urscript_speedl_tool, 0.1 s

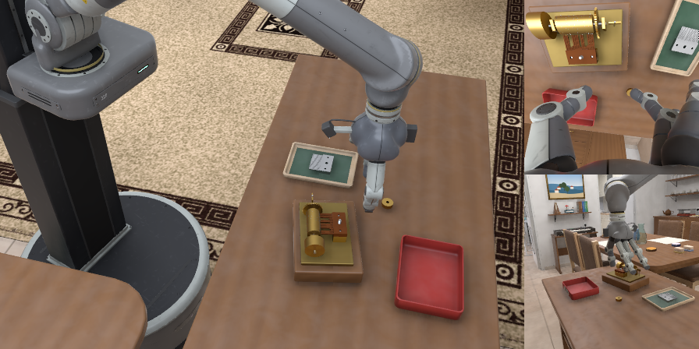R 212 777 780, 1 100 0, 11 0 99, 66, tips 0 -46 176, 30 125 157, 0 44 178, -30 119 162. Camera 898, 0 69 72, 100 0 0

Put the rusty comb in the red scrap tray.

speedl(in_tool([0.092, -0.099, 0.006, 0.00, 0.03, -0.12]), a=5)
rq_move(142)
set_thumb([0.000, 0.000, 0.000])
set_index([0.000, 0.000, 0.000])
set_middle([0.000, 0.000, 0.000])
set_ring([0.000, 0.010, -0.011])
